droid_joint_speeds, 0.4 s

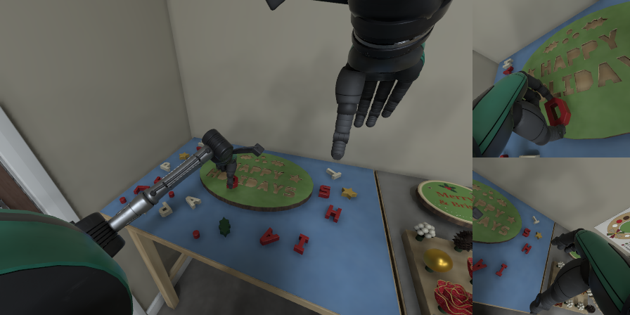R joints 119 14 -78 99 -101 100 -98, 425 67 381, 0 0 -100, 100 0 0, 96, tips 15 -12 123, 21 106 124, 4 106 125, -13 107 122, -28 104 102. L joints 28 45 -15 101 24 -84 45, 545 375 80, -1 0 -100, -88 -48 0, 29, tips 15 -16 125, 15 -75 125, 6 -45 62, -10 -41 57, -22 -41 51. Torso joints 286. Base. Head 33 29. Camera 113 50 521, 69 48 -55, 55 -84 -4

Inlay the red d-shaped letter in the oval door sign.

[0.00, 0.00, 0.00, 0.00, 0.00, 0.00, 0.01, 0.00, 0.000, 0.000, 0.000, 0.000, 0.000, 0.000, 0.000, 0.000, 0.000, 0.000, 0.000, 0.000, 0.000, 0.000, 0.000, 0.52, -0.28, -0.27, -0.73, 0.26, 0.42, -0.81, 0.85, 0.000, 0.000, 0.000, 0.000, 0.000, 0.000, 0.000, 0.000, 0.000, 0.001, -0.004, -0.002, 0.000, 0.000, 0.000, 0.000, 0.000, 0.000, 0.000, 0.00, 0.00]
